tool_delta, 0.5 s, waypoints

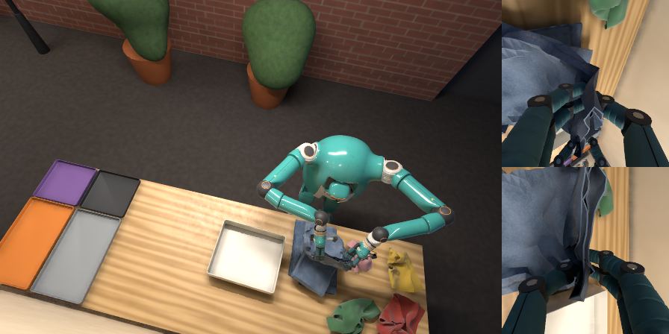R 425 1422 278, 13 80 -58, -19 -56 -81, 1, tips 0 -12 145, 12 7 147, -12 7 147. L 559 1423 245, -48 77 -41, -19 -55 -81, 0, tips 0 12 146, 12 -6 147, -12 -5 147. Base. Camera 2483, 5 87 48, 100 -5 0

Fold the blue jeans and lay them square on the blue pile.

R485502551497500499499t500525486i500480489m500478489 L521503549496500501500t500472484i500522488m500522488 B499500500
